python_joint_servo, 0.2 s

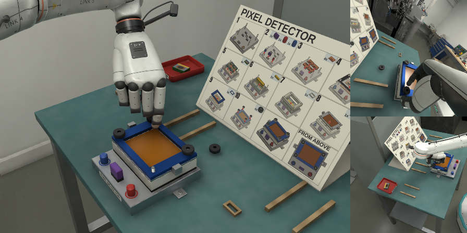R joints -11 23 79 -74 132 87, 578 -10 95, 0 0 -100, -57 -82 0, 21, tips 21 37 177, 22 96 178, 10 63 97, -14 59 86, -31 57 78. Torso joints 355. Base. Camera 68 -517 611, 61 52 -59, 64 -77 -2
arm.servo_j([-0.190, 0.404, 1.379, -1.287, 2.296, 1.518])
arm.gripper.move(0.021)
arm.move_thumb(0.021, 0.037, 0.177)
arm.move_index(0.022, 0.096, 0.178)
arm.move_middle(0.010, 0.063, 0.097)
arm.move_ring(-0.014, 0.059, 0.086)
arm.move_little(-0.031, 0.057, 0.078)
torso.move(0.355)
base.move(0.000, 0.000, 0.000)

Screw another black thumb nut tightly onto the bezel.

arm.servo_j([-0.194, 0.396, 1.387, -1.287, 2.281, 1.508])
arm.gripper.move(0.022)
arm.move_thumb(0.021, 0.036, 0.176)
arm.move_index(0.021, 0.096, 0.178)
arm.move_middle(0.009, 0.062, 0.099)
arm.move_ring(-0.014, 0.059, 0.090)
arm.move_little(-0.030, 0.055, 0.082)
